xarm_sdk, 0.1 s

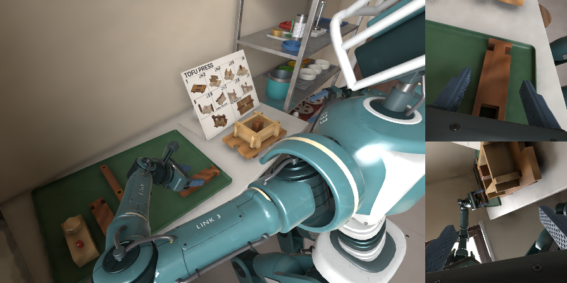R 317 -302 961, 27 91 -31, -6 -31 -95, 110. L 371 257 876, 3 -79 -62, -100 -4 0, 66. Base. Camera -54 525 1448, 59 -48 -64, -61 -79 3
right.set_servo_cartesian([317.2, -302.0, 960.8, -108.4, -1.5, -16.3])
right.set_gripper_position(850)
left.set_servo_cartesian([370.5, 256.9, 876.1, 179.9, -51.9, -87.5])
left.set_gripper_position(513)
base.move(0.0, 0.0, 0.0)

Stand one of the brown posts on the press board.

right.set_servo_cartesian([317.0, -301.9, 960.8, -108.3, -1.6, -16.3])
left.set_servo_cartesian([370.7, 253.8, 858.1, 180.0, -52.0, -87.5])
base.move(-0.2, 0.1, 0.0)
